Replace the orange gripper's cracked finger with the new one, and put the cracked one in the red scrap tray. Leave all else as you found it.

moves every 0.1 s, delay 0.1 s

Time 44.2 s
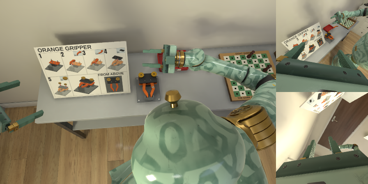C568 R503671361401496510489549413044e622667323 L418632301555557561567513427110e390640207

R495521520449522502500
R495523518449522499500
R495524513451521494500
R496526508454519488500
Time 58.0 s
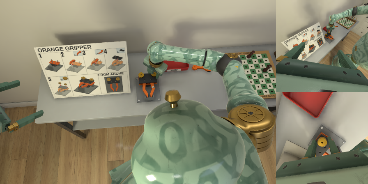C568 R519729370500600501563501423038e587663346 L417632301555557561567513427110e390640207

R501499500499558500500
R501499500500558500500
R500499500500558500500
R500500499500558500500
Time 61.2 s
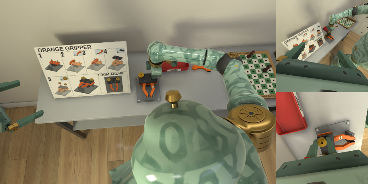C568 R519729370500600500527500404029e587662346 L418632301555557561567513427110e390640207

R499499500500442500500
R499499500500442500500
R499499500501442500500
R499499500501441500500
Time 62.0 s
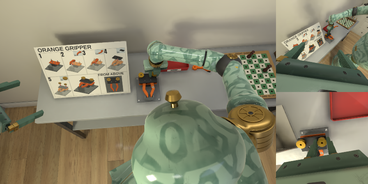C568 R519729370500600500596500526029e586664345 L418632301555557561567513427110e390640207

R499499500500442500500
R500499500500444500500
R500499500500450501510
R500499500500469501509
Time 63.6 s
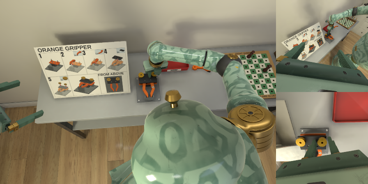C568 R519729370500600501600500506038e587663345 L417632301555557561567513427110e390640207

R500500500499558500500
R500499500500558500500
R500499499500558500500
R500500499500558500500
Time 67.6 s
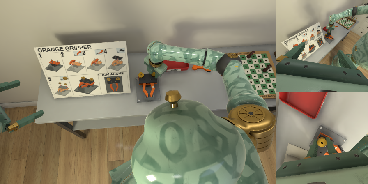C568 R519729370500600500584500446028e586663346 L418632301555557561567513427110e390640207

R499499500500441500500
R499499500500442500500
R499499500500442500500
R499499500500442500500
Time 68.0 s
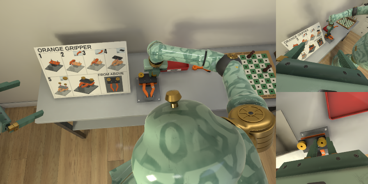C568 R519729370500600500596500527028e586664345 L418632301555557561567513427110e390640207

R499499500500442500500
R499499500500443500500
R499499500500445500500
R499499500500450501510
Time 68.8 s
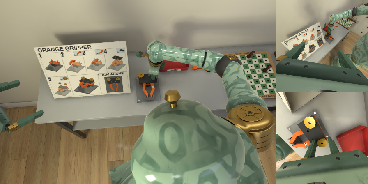C568 R519729370500600500520500598038e586664345 L417632301555557561567513427110e390640207

hold
R501500499500520500500
R501500499500541500500
R501499500500554500500
R500499500500557500500
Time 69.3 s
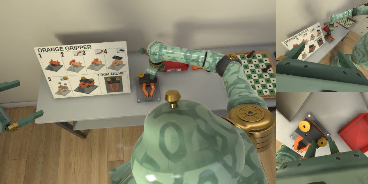C568 R519729370500600500554500584038e587664345 L417632301555557561567513427110e390640207

R500500500500558500500
R500500499500558500500
R501500499500558500500
R500499500500558500500
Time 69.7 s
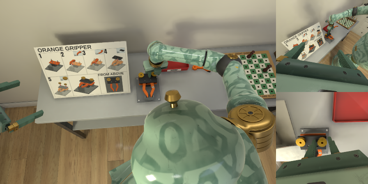C568 R519729370500600501600500506038e587663345 L417632301555557561567513427110e390640207

R500499500499558500500
R500499500499558500500
R501500500500559500500
R500500500500558500500
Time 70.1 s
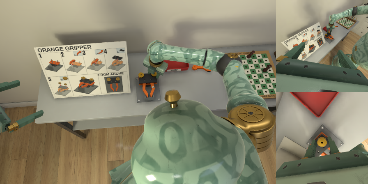C568 R519729370500600500571500430038e587663346 L417632301555557561567513427110e390640207

R500500499500558500500
R500499499500558500500
R501499499500558500500
R501499500500558500500
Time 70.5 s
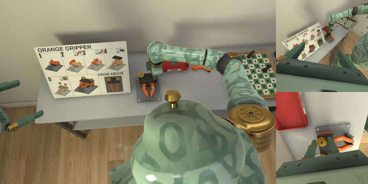C568 R519729370500600501496501400038e587662346 L417632301555557561567513427110e390640207

R501500500499559500500
R500500500499558500500
R500500500500558500500
R500499499500558500500
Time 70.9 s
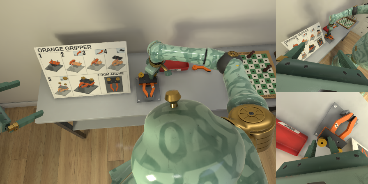C568 R519729370500600500423500437038e587661347 L417632301555557561567513427110e390640207

R500499499500558500500
R501500500500558500500
R501500500500558500500
R501499500500558500500
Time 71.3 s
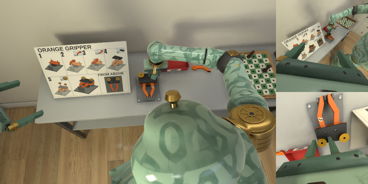C568 R520729370500600500401500515038e587660347 L417632301555557561567513427110e390640207

R500499499500555500500
R500500499500550500480
R500500500500531501500
hold
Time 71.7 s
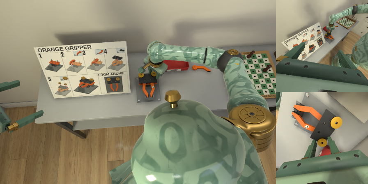C568 R519729370500600500429500571029e587660347 L417632301555557561567513427110e390640207

R501499499500502500500
R501499499500497500500
R501499499500479500500
R501499499500460500500
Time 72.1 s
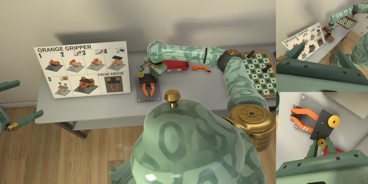C568 R519729370500600500425500566028e587660347 L417632301555557561567513427110e390640207

R501499500500448500500
R501499500500443500500
R501499500500442500500
R501499500500442500500
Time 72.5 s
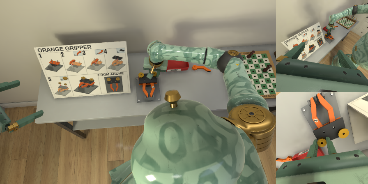C568 R519729370500600500400500494028e587660347 L417632301555557561567513427110e390640207

R501499500501441500500
R501499500500442500500
R500499500500442500500
R500499500500442500500
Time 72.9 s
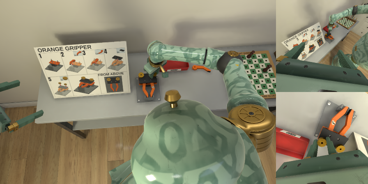C568 R519729370500600500438500422028e587661346 L417632301555557561567513427110e390640207

R500499499500442500500
R500498499500442500500
R500498499500441500500
R500498499500441500500
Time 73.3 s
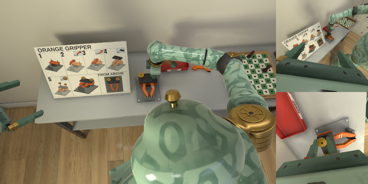C568 R520729370500600500506500400028e587662346 L417632301555557561567513427110e390640207

R500498499500442500500
R500498499500442500500
R500498499500442500500
R500498499500442500500
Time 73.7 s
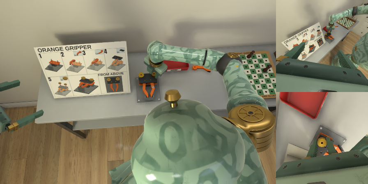C568 R519729370500600500584500446028e587663346 L417632301555557561567513427110e390640207

R500498499500441500500
R500498499500441500500
R500498499500442500500
R501498499500442500500
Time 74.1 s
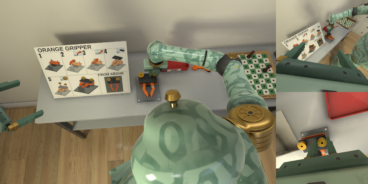C568 R519729370500600500596500527028e587663345 L417632301555557561567513427110e390640207

R501498499500442500500
R501498499500442500500
R501497499500445500500
R501497499500450500500
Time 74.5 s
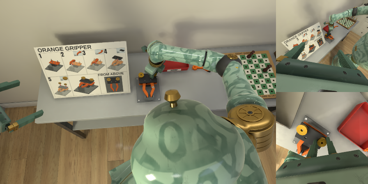C568 R519728370500600500546500589028e587664345 L417632301555557561567513427110e390640207

R501499499500469500500
R500500500500488500500
hold
hold
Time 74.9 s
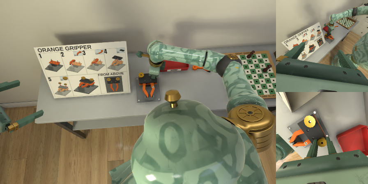C568 R519728370500600500520500598028e587664345 L417632301555557561567513427110e390640207

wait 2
R501493499500503500500
R503487499500507500500
R506488500500517500500
R508493500500528500500
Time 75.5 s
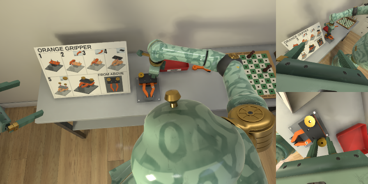C568 R520725370500600500527500596028e588662345 L417632301555557561567513427110e390640207

R511497501500537500500
R512499501500543500500
R514499501499545500500
R514499500499545500500
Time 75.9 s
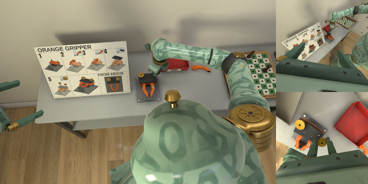C568 R524724370500600500573500568028e593660345 L417632301555557561567513427110e390640207

R514499500500545500500
R513500500500546499500
R513500501500546499500
R513500501500545500500
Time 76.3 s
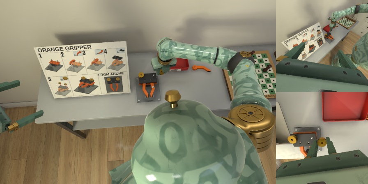C568 R530724371500600500600500509028e597659345 L418632301555557561567513427110e390640207

R513504501500545500500
R513511500500546500500
R513526501500546500500
R513541501500544500500
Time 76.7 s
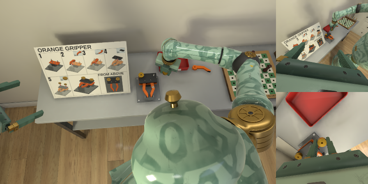C568 R535727371500600500584500446028e601659343 L417632301555557561567513427110e390640207

R511546500500539500500
R509540500500532500500
R506527500500520500500
R502515500501510501514
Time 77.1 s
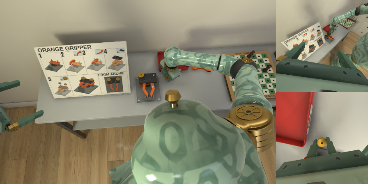C568 R540745371500600499546499411028e600666340 L417632301555557561567513427110e390640207

R501506500501504500500
hold
hold
hold
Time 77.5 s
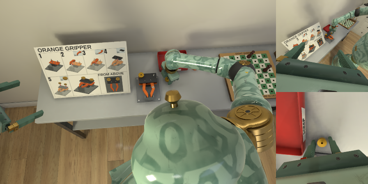C568 R540747372500600500541500409042e600667339 L417632301555557561567513427110e390640207

hold
R500495500500501500500
R498487500500504500500
R493472499500513500500
R488459498500523500500
R482451498500534500500
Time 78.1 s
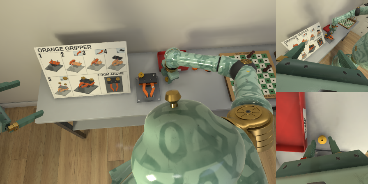C568 R538740371500600500530500405042e601663341 L418632301555557561567513427110e390640207

R479453498500541500500
R477466498499545500500
R476480498499547500500
R475492498499546500500
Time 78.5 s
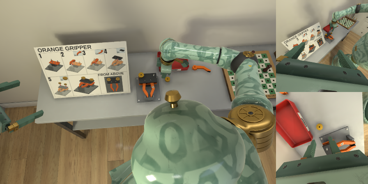C568 R530723371500600500472500404042e596658346 L417632301555557561567513427110e390640207

R475497499500546500500
R476499498500546500500
R477500498500546500500
R476499498500546500500
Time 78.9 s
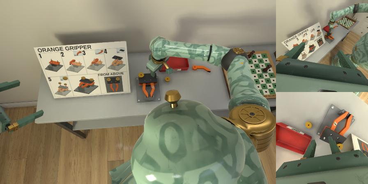C568 R519722370500600500419500442042e586657348 L417632301555557561567513427110e390640207

R476500498500546500500
R476499498501546500500
R476499498501546500500
R479499498500541501500
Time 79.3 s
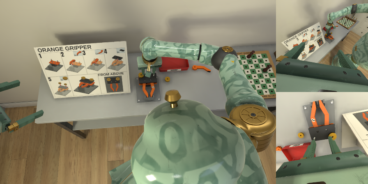C568 R509722369501600500400501504042e577657350 L417632301555557561567513427110e390640207

R482499498500535501500
R489500499500524500500
R494499500500513500500
R497499500
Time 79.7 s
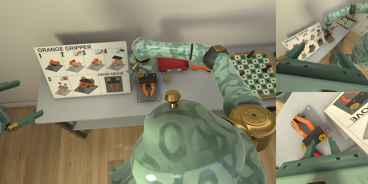C568 R503722369501600500412501547042e571656350 L417632301555557561567513427110e390640207

R499499499501501501500
hold
R501500500
R500501500
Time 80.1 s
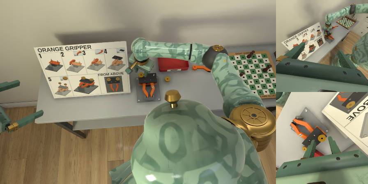C568 R502722369500600500413499549042e572656350 L417632301555557561567513427110e390640207

R500507500
R500514499
R501518499
R501517499500500500476
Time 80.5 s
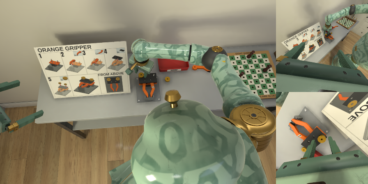C568 R502725369500600500413500549042e571658349 L417632301555557561567513427110e390640207

R501510499
R500504499
hold
R501502499500496500500
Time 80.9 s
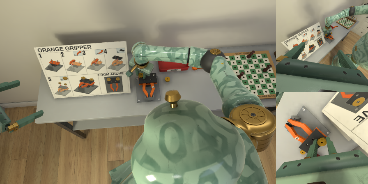C568 R502729369500600500413500549029e570660348 L417632301555557561567513427110e390640207

R501502499500480500500
R501502499500462500500
R501502499500449500500
R501502499500444500500
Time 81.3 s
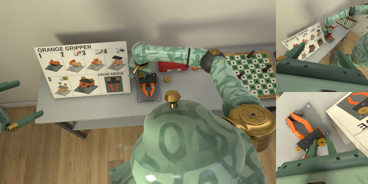C568 R502729369500600500401500515029e571661348 L417632301555557561567513427110e390640207

R501502499500441500500
R501502499500441500500
R501502499500441500500
R501502499500441499500
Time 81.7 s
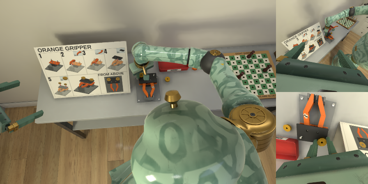C568 R502729369499600500422500437029e571662348 L417632301555557561567513427110e390640207

R501502499500441499500
R501502499500441500500
R501502499500442500500
R501502500500442500500
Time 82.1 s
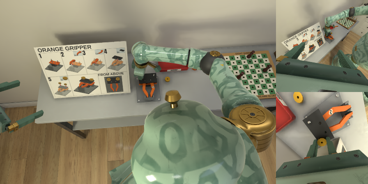C568 R502729369500600500494500400029e571662347 L417632301555557561567513427110e390640207

R501502500500441500500
R501502500500440500500
R501502500500441500500
R501502500501441500500
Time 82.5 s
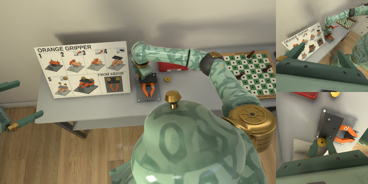C568 R502729369500600500570500429029e570663347 L417632301555557561567513427110e390640207

R501502500501441500500
R501502500500441500500
R501502500500441500500
R500502500500442500500
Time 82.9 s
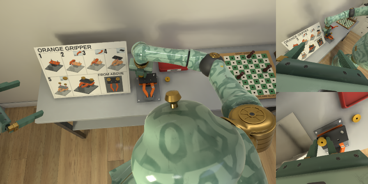C568 R502729369500600500600500504029e570664346 L418632301555557561567513427110e390640207

R500502500500445500500
R500502500500452500510
R500502500500469500509
R500500500
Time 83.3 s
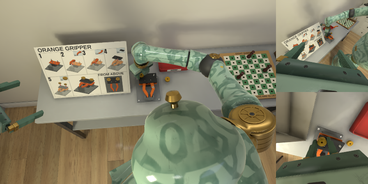C568 R502730369500600500571500570039e570665346 L417632301555557561567513427110e390640207

hold
hold
hold
hold
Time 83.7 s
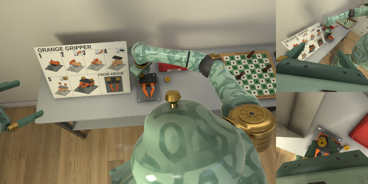C568 R502730369500600500568500573038e570665346 L417632301555557561567513427110e390640207

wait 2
R501500500500519500500
R500500500500539500500
R500500500500552500500
R500499499500556500500
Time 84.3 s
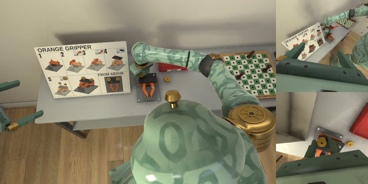C568 R502730369500600500589500545038e570664346 L417632301555557561567513427110e390640207

R501499499500558500500
R501499500500558500500
R500500500500558500500
R500500500500559500500
